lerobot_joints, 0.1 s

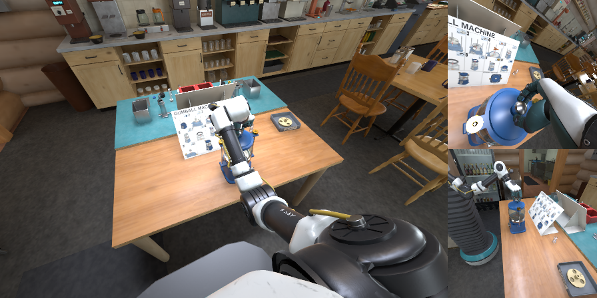R joints 31 6 88 -20 -91 38, 558 -344 315, 0 0 -100, 70 -72 0, 28, tips 15 25 124, 24 69 125, 6 68 125, -10 43 56, -22 42 51. Torso joints 459. Base. Head -25 48. Camera 64 -36 839, 61 -28 -74, -42 -91 0
{"j1.pos": 31.5, "j2.pos": 6.1, "j3.pos": 87.7, "j4.pos": -19.7, "j5.pos": -91.1, "j6.pos": 38.3, "grip.pos": 29, "thumb_x.pos": 15.2, "thumb_y.pos": 25.1, "thumb_z.pos": 124.1, "index_x.pos": 23.9, "index_y.pos": 68.6, "index_z.pos": 125.3, "middle_x.pos": 6.0, "middle_y.pos": 67.5, "middle_z.pos": 124.6, "ring_x.pos": -9.7, "ring_y.pos": 42.7, "ring_z.pos": 55.6, "little_x.pos": -22.0, "little_y.pos": 42.2, "little_z.pos": 50.8, "t1.pos": 458.9, "forward.pos": 0.0, "left.pos": 0.0, "turn_left.pos": 0.0, "pan.pos": -24.9, "tilt.pos": 48.0}

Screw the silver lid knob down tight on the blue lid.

{"j1.pos": 27.8, "j2.pos": 14.7, "j3.pos": 95.2, "j4.pos": 4.7, "j5.pos": -87.1, "j6.pos": 14.7, "grip.pos": 40, "thumb_x.pos": 15.2, "thumb_y.pos": 19.1, "thumb_z.pos": 124.1, "index_x.pos": 23.9, "index_y.pos": 73.6, "index_z.pos": 125.5, "middle_x.pos": 6.0, "middle_y.pos": 74.5, "middle_z.pos": 124.6, "ring_x.pos": -9.7, "ring_y.pos": 41.7, "ring_z.pos": 59.6, "little_x.pos": -22.1, "little_y.pos": 41.2, "little_z.pos": 52.8, "t1.pos": 458.9, "forward.pos": 0.0, "left.pos": 0.0, "turn_left.pos": 0.0, "pan.pos": -24.8, "tilt.pos": 48.1}
